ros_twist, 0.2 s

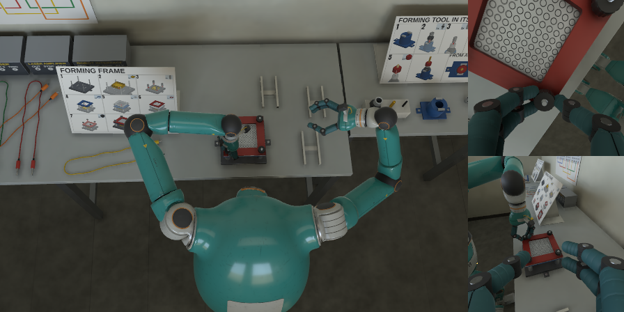R 399 -216 321, 23 86 -45, 97 -24 4, 40, tips 0 -29 146, 12 28 146, -12 28 146. L 366 64 103, -1 1 -100, -89 -45 1, 18, tips 0 18 145, 12 -17 146, -12 -17 147. Base. Camera -236 134 1784, 32 -5 -94, -4 -100 4

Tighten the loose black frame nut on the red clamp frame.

right_twist: {linear: {x: 0.000, y: 0.000, z: 0.000}, angular: {x: 0.00, y: 0.00, z: 0.00}}
right_gripper: {position: 0.040}
right_thumb: {thumb_x: 0.000, thumb_y: 0.000, thumb_z: 0.000}
right_index: {index_x: 0.000, index_y: 0.000, index_z: 0.000}
right_middle: {middle_x: 0.000, middle_y: 0.000, middle_z: 0.000}
left_twist: {linear: {x: 0.001, y: 0.001, z: -0.004}, angular: {x: -0.01, y: -0.01, z: -2.23}}
left_gripper: {position: 0.003}
left_thumb: {thumb_x: 0.000, thumb_y: 0.000, thumb_z: 0.000}
left_index: {index_x: 0.000, index_y: 0.000, index_z: 0.000}
left_middle: {middle_x: 0.000, middle_y: 0.000, middle_z: 0.000}
cmd_vel: {linear: {x: 0.000, y: 0.000}, angular: {z: 0.00}}
